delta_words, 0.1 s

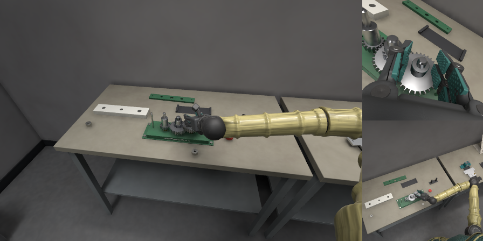R 53 539 651, -27 50 82, 95 1 31, 48. Base. Head -14 40. Camera 651, 0 65 76, 100 0 0

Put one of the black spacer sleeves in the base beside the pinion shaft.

R up 10 B500500500 E500500
